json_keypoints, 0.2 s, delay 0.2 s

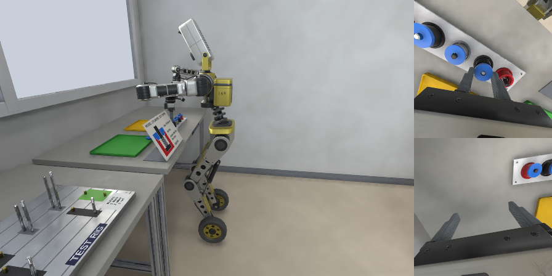R 336 -348 172, 0 0 -100, -9 100 0, 110. L 282 25 65, 0 0 -100, -31 95 0, 39. Base. Camera -151 1414 449, 12 -93 -34, -99 -13 0
{"right": {"points": [336.3, -347.8, 291.9, 341.5, -412.4, 171.8, 330.2, -282.9, 172.0]}, "left": {"points": [282.0, 24.7, 185.5, 272.9, 52.9, 65.6, 290.8, -3.0, 65.4]}, "base": [0.0, 0.0, 0.000]}

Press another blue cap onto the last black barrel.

{"left": {"points": [282.2, 24.8, 181.4, 278.7, 35.1, 61.4, 285.2, 14.9, 61.4]}}
